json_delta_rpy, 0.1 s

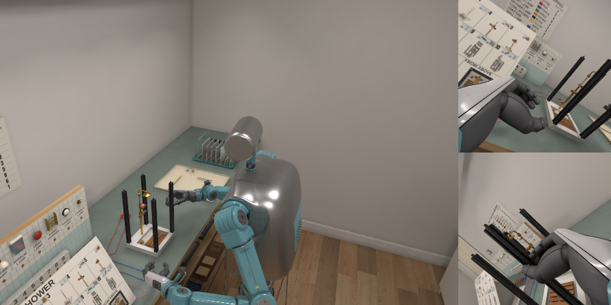R 442 14 192, 6 100 2, 100 -6 2, 15, tips 21 31 124, 20 61 125, 4 61 125. L 348 303 111, 36 -89 -26, -93 -38 0, 31, tips 15 -23 125, 21 -70 125, 4 -70 125. Base. Camera -190 1142 1125, 28 -85 -46, -94 -34 6

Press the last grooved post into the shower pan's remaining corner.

{"right": {"grip": 0.25, "thumb": {"thumb_x": -2.8, "thumb_y": -6.1, "thumb_z": -0.1}, "index": {"index_x": 0.0, "index_y": 5.7, "index_z": 0.0}, "middle": {"middle_x": 0.0, "middle_y": 5.6, "middle_z": 0.0}}, "left": {"grip": 0.32}}
